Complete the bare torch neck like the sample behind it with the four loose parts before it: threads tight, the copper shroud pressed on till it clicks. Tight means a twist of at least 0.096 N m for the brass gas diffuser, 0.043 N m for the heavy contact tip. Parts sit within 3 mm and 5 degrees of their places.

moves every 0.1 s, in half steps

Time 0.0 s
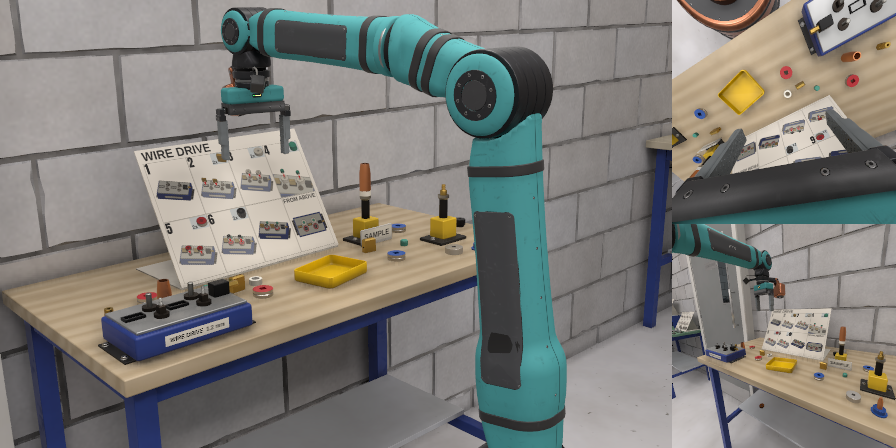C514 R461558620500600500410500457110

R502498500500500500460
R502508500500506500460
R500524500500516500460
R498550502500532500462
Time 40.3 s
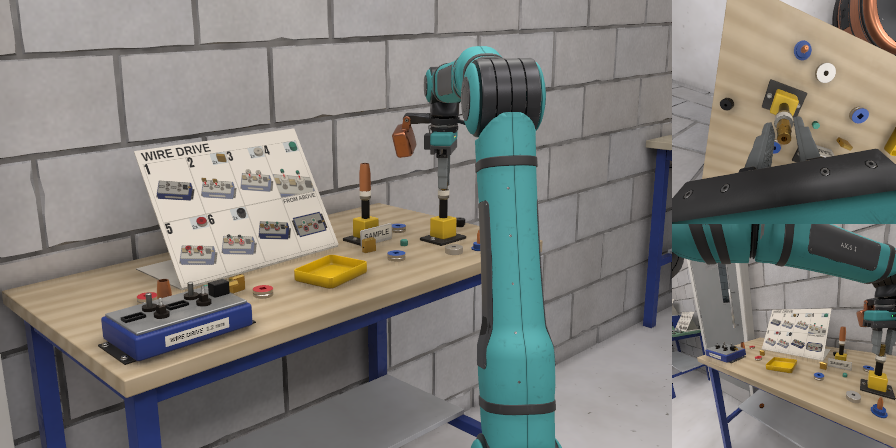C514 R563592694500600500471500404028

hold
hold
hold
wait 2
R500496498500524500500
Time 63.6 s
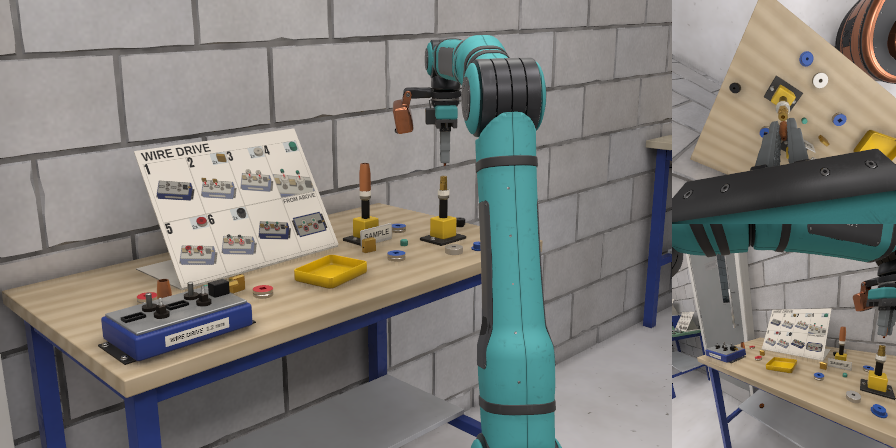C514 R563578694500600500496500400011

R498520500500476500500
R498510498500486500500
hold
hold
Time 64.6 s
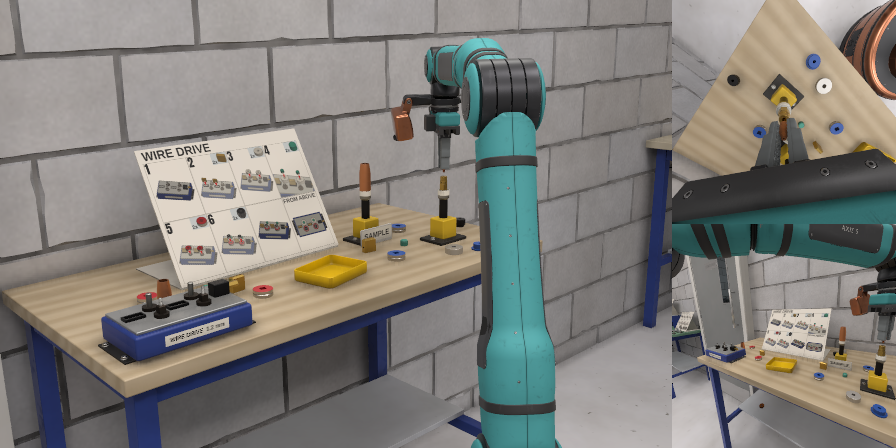C514 R563581694499600500507500400011

R500506498
R500508498
R500510498
R497510496
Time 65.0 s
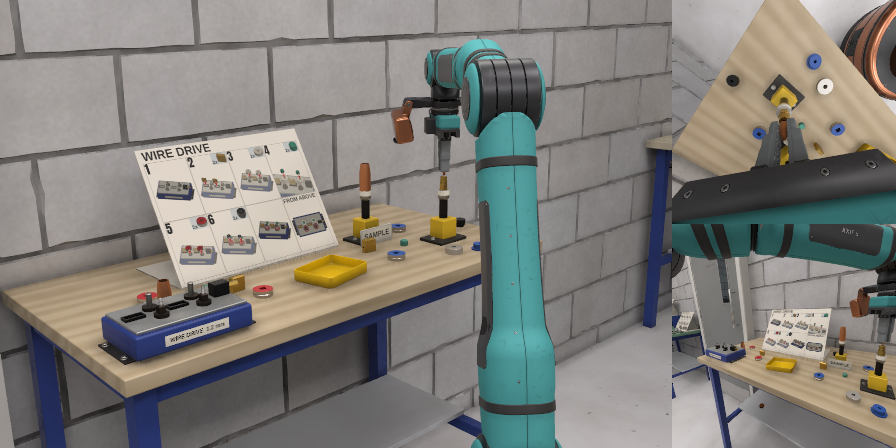C514 R563583694499600500507500400011

R497510496
R497510496
R500508498
hold
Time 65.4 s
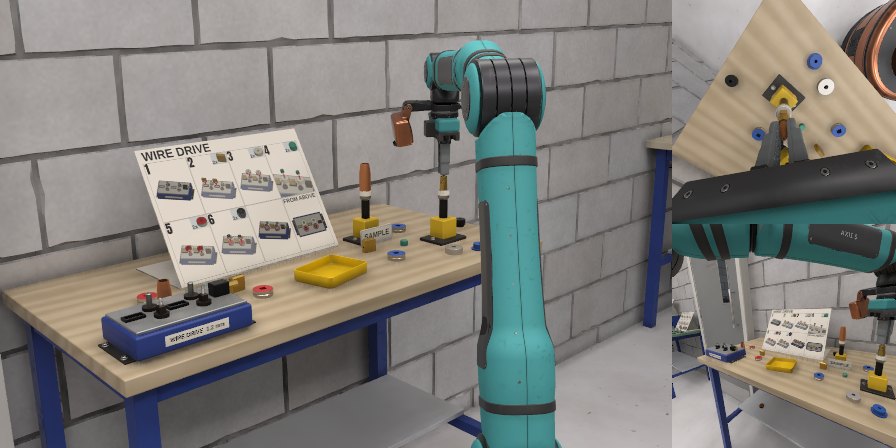C514 R563584694499600500507500400011

hold
R500502498500524500500
R500502498500550500500
R500502498500586500500
R500502498500612500500
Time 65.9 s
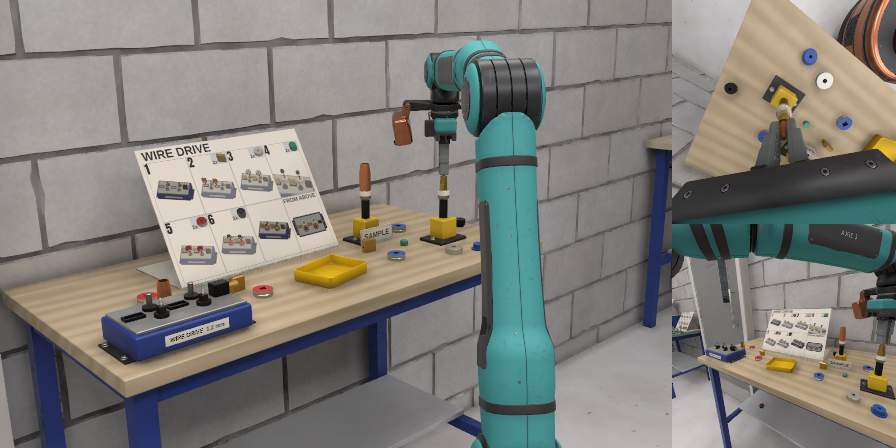C514 R563584694499600500487500401011

R500502498500628500500
R500502498500636500500
R500502498500640500500
R500502498500642500500
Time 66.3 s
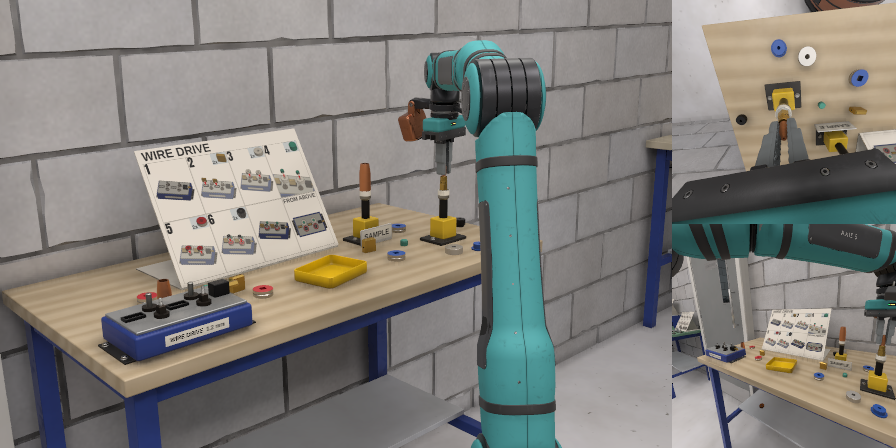C514 R563584694499600500426500433011

R500502498500642500500
R500500498500640500500
R500500498500640500500
R500500498500640500500
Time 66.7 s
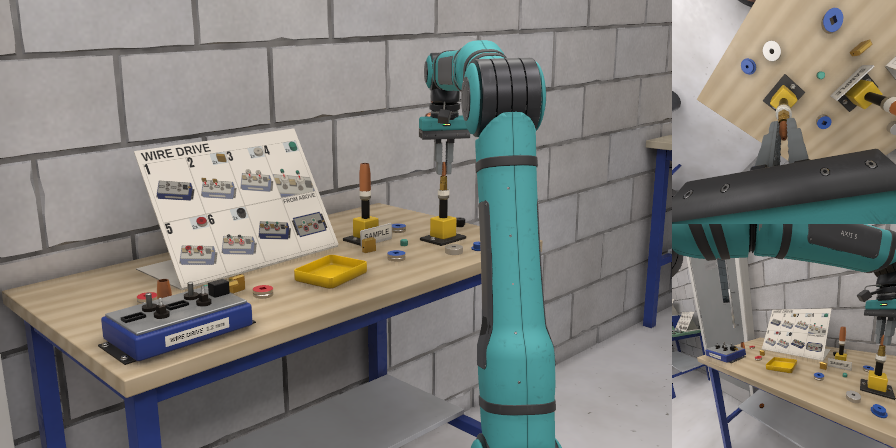C514 R563584694499600500400499503011

R500500498500642500500
R500500498500642500500
R500500498500642500500
R500500498500640500500
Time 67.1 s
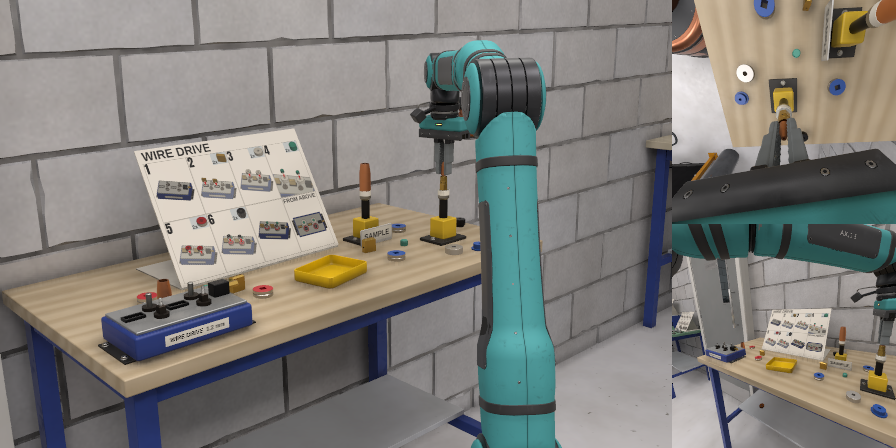C514 R563584694500600501429499571011

R500500498500640500500
R500498498500640500500
R500498498500642500500
R500498498500642500500
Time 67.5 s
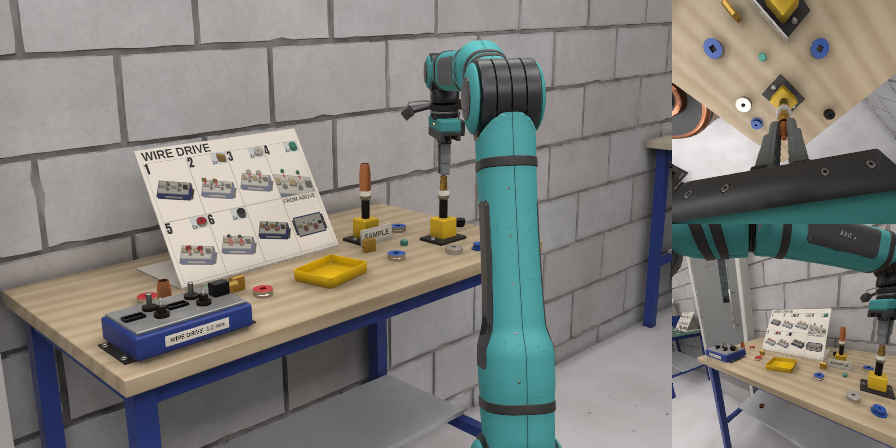C514 R563584694500600500497500600011

R500498498500640500500
R500498498500640500500
R500498498500640500500
R500498498500636500500
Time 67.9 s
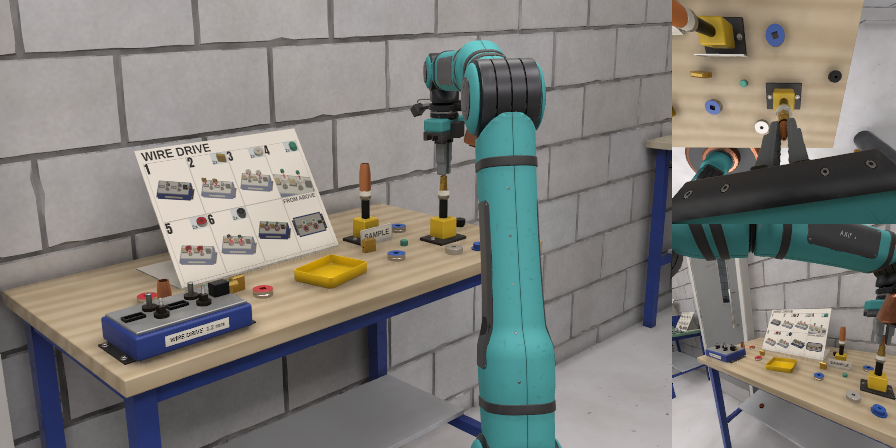C514 R563584694500600500567500574011

R500498498500616500500
R500498498500588500510
R500498498500554500500
R500496498500528500500
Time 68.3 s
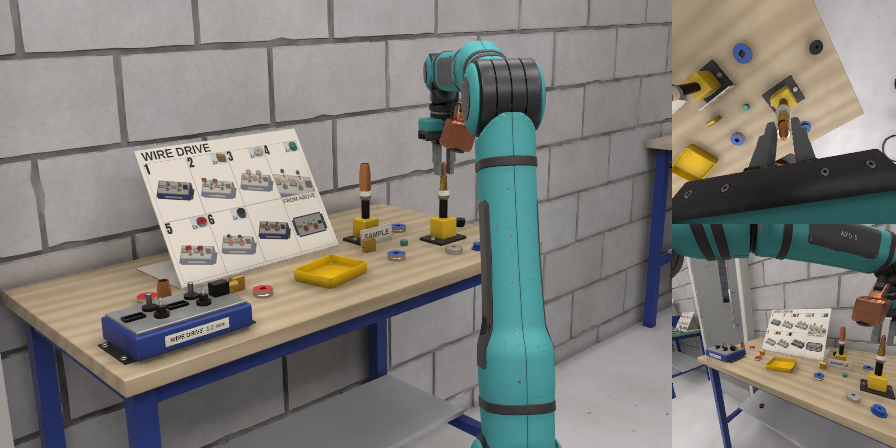C514 R563584694500600500596500529021

hold
R500496498500496500500
R500496498500458500500
R498498498500414500500
